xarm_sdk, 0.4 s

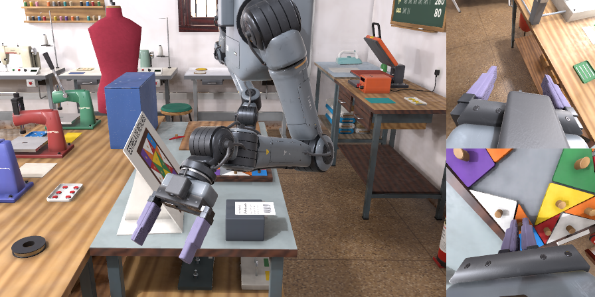R -15 -263 877, 1 -1 -100, -52 -86 0, 11. L 306 563 1096, 49 59 -64, 77 -64 0, 94. Base. Camera 293 1172 1489, -14 -93 -34, -99 15 0
right.set_servo_cartesian([-14.7, -262.8, 877.0, 179.9, -0.6, -31.2])
right.set_gripper_position(97)
left.set_servo_cartesian([306.0, 563.2, 1095.7, 179.9, -50.0, 50.2])
left.set_gripper_position(850)
base.move(0.0, 0.0, 0.0)

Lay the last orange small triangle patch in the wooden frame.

right.set_servo_cartesian([-14.8, -261.2, 875.3, 180.3, -0.8, -31.2])
right.set_gripper_position(269)
left.set_servo_cartesian([305.8, 563.3, 1095.7, 179.9, -50.0, 50.2])
base.move(-0.2, -0.2, 0.0)
